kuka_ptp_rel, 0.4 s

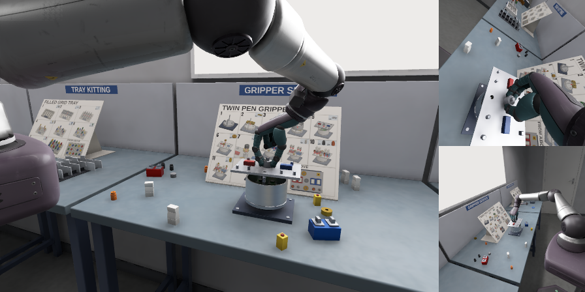R joints 57 80 71 56 -34 85 -101, 577 -199 133, 1 1 -100, -3 100 1, 13, tips 15 33 124, 23 62 125, 6 61 125, -10 43 56, -22 41 51. Torso joints 786. Base. Camera 35 -445 311, 78 58 -23, 60 -80 1

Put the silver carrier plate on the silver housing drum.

PTP_REL {A1 -0.06, A2 0.48, A3 -0.34, A4 -0.06, A5 -0.14, A6 -0.41, A7 -0.35}
GRIP(0.0)
SET_thumb({thumb_x -1.2, thumb_y -0.8, thumb_z 0.7})
